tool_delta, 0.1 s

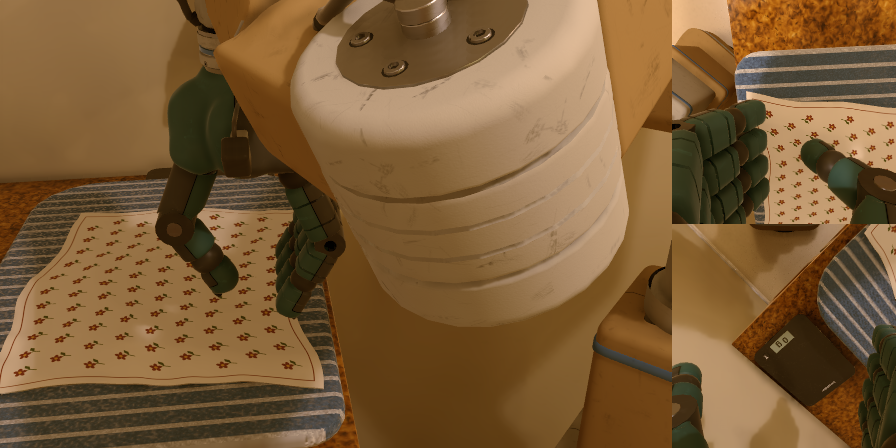R -94 248 1071, 0 100 0, -62 0 -78, 156, tips 0 -96 181, 43 93 184, 14 93 184, -14 93 184, -43 93 184. L -74 323 543, 0 100 1, -100 0 -8, 32, tips 0 30 181, 43 -27 184, 14 -27 184, -14 -27 184, -43 -27 184. Camera 515, -1 46 89, 100 1 0

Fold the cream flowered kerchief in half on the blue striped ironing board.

R500500500500500500500 L499472543500501500500t500500500i500500500m500500500r500500500l500500500
